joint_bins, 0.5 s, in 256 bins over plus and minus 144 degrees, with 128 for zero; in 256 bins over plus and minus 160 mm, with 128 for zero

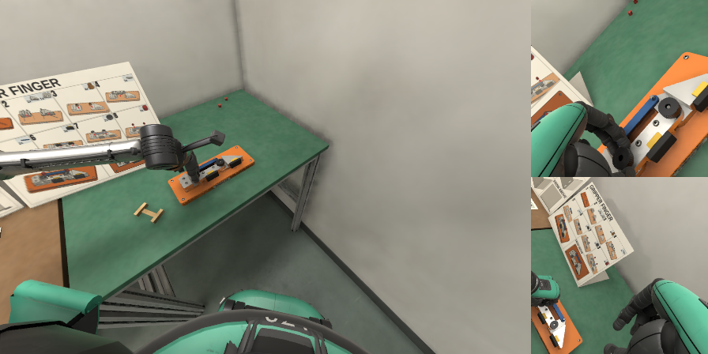R joints 123 2 -75 51 -65 83 163, 499 122 426, 0 0 -100, 26 97 0, 8, tips 15 31 125, 15 63 125, 6 43 74, -10 40 66, -21 39 59. L joints 92 78 -100 136 41 -84 98, 417 282 55, 0 0 -100, -83 -55 0, 20, tips 16 -30 124, 23 -65 125, 6 -65 125, -10 -40 63, -21 -39 57. Torso joints 256. Base. Camera 128 14 452, 61 12 -78, 17 -99 -2

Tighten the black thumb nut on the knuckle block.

128 128 128 128 128 128 128 19 128 128 128 128 128 128 128 128 128 128 128 128 128 128 128 126 139 130 123 148 160 69 11 128 125 127 128 131 127 128 131 127 128 127 124 128 127 125 128 128 128 128
